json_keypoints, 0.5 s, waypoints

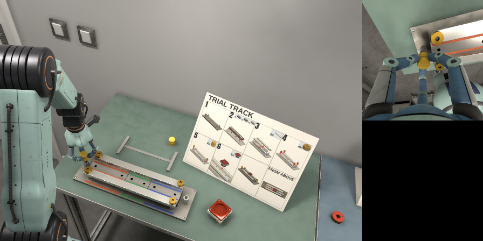R 363 152 89, 0 0 -100, -68 -73 0, 21, tips 0 -17 145, 18 10 146, -15 9 146. Base. Camera -194 -376 1011, 67 20 -71, 34 -94 6
{"arm": {"points": [362.9, 152.1, 208.5, 376.6, 167.4, 88.5, 348.6, 137.4, 88.5], "thumb": [0.0, -17.0, 145.2], "index": [17.9, 9.6, 145.6], "middle": [-15.5, 9.3, 145.5]}, "base": [0.0, 0.0, 0.000]}

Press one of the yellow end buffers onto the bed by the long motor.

{"arm": {"points": [362.5, 151.8, 202.7, 371.2, 161.7, 82.7, 353.3, 142.5, 82.7], "thumb": [0.0, 3.2, 134.1], "index": [-10.1, -4.5, 127.6], "middle": [11.4, -5.0, 127.5]}, "base": [-0.2, 0.0, 0.000]}
